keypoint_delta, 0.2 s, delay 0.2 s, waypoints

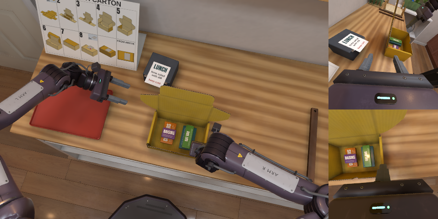R 149 1021 199, 10 94 33, 97 -2 -23, 0. L -148 996 396, 86 49 -16, -8 -17 -98, 60. Base. Camera 2023, 0 95 32, 100 0 0

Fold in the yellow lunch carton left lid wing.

R494505500501500500501500500 L554513552500487490522460489 B500500500
